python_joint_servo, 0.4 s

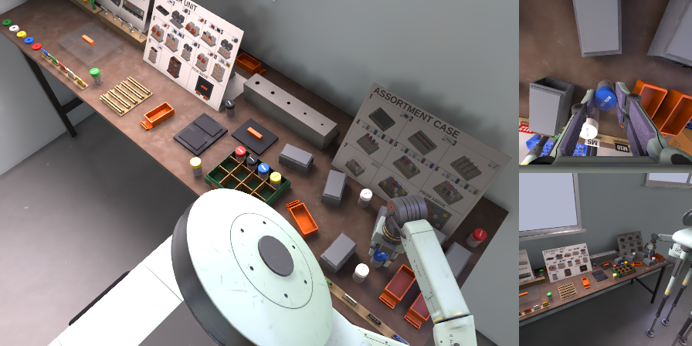R joints 80 101 -77 132 -73 93 37, 563 -75 60, 0 0 -100, 28 -96 0, 32. Torso joints 586. Base. Camera 0 -131 1143, 41 37 -83, 67 -74 0
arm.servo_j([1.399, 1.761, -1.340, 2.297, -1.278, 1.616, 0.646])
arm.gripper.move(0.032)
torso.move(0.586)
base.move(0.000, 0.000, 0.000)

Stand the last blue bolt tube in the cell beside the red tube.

arm.servo_j([1.393, 1.822, -1.193, 2.224, -1.142, 1.706, 0.629])
arm.gripper.move(0.026)
